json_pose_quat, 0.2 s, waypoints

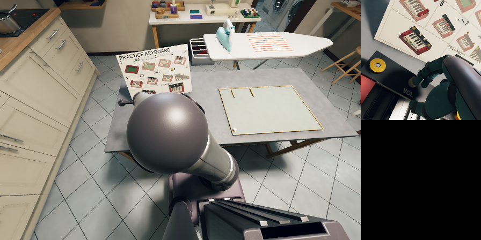R 425 285 90, -1 1 -100, 100 -3 -1, 30, tips 15 24 124, 24 69 125, 6 69 126, -10 40 66, -21 39 60. Base. Head -4 60. Camera 7 150 666, 50 -4 -87, -8 -100 0
{"arm": {"position": [0.425, 0.285, 0.090], "rotation": [0.007, -0.717, -0.697, -0.001], "gripper": 0.030, "thumb": [0.015, 0.024, 0.124], "index": [0.024, 0.069, 0.125], "middle": [0.006, 0.069, 0.126], "ring": [-0.010, 0.040, 0.066], "little": [-0.021, 0.039, 0.060]}, "base": [0.000, 0.000, 0.000], "head": [-0.077, 1.048]}

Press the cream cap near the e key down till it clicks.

{"arm": {"position": [0.424, 0.285, 0.081], "rotation": [0.007, -0.717, -0.697, 0.002], "gripper": 0.031, "thumb": [0.015, 0.023, 0.124], "index": [0.024, 0.070, 0.126], "little": [-0.021, 0.039, 0.059]}}
